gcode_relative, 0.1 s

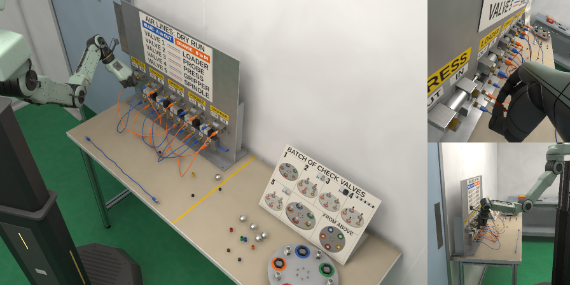R 721 -69 186, 24 -5 -97, -45 -89 -7, 0, tips 23 42 129, 25 67 131, 8 55 75, -14 52 67. Base. Camera -844 -903 1464, 69 18 -70, 25 -97 0

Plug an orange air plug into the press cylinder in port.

G91 G1 X2.0 Y-0.1 Z0.8 A0.7 B1.1 C-0.4 S0.0
